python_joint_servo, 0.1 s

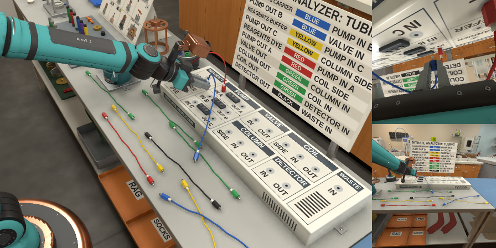R joints 7 -3 120 -69 15 77, 757 -141 116, 79 -34 -51, 39 92 0, 14. Camera 105 -848 769, 48 59 -65, 78 -63 0
arm.servo_j([0.126, -0.058, 2.090, -1.212, 0.254, 1.340])
arm.gripper.move(0.014)

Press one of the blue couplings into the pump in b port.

arm.servo_j([0.131, -0.030, 2.112, -1.626, 0.220, 1.749])
arm.gripper.move(0.000)
